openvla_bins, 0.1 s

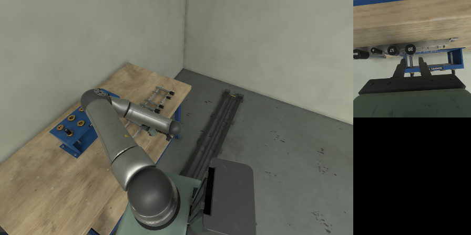R -186 41 924, -78 -6 63, -48 70 -53, 35. Base. Camera 826, 0 -60 -80

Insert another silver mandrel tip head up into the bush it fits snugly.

126 131 134 128 128 128 81 128 128 128
